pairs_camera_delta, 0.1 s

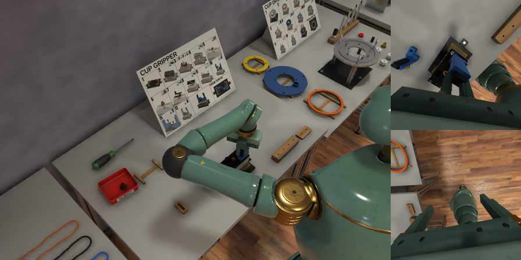R 759 -57 1293, 0 65 76, 82 43 -37, 110. L 167 81 1320, 1 64 76, 94 26 -23, 15. Base. Camera 1184, 0 -65 -76

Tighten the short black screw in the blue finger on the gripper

R: position x=+0 y=+0 z=+0 | L: position x=+0 y=+1 z=+1 rotation rx=-0.1 ry=-17.5 rz=-20.6 grip=+8 | base forward=+0 left=+0 turn_left=+0.0
